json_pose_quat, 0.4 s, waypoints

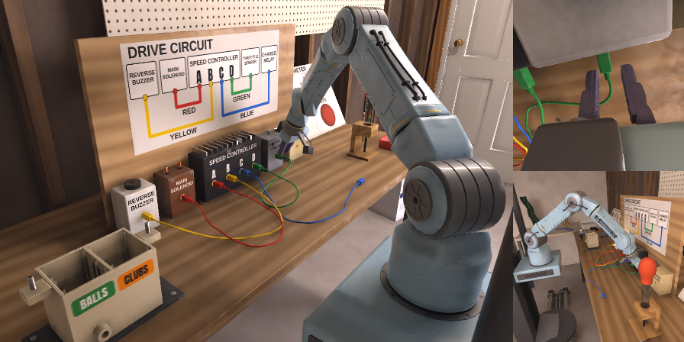R 640 -329 76, 42 -1 -91, -3 -100 0, 24. Camera -63 600 523, 60 -69 -41, -75 -66 0
{"arm": {"position": [0.640, -0.329, 0.076], "rotation": [0.003, 0.976, -0.013, 0.217], "gripper": 0.024}}

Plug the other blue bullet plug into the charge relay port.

{"arm": {"position": [0.587, -0.335, 0.107], "rotation": [0.042, 0.957, -0.189, 0.214]}}
